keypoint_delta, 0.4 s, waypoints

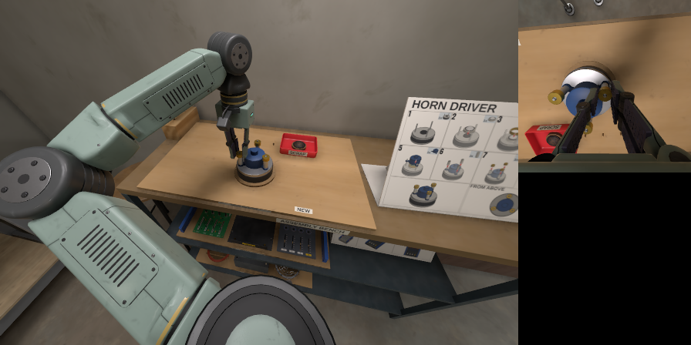R -59 321 416, 0 100 -1, -96 0 28, 21. Base. Camera 436, 0 70 71, 100 0 0

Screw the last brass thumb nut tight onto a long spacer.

R499500500511499492486499510 B500501500
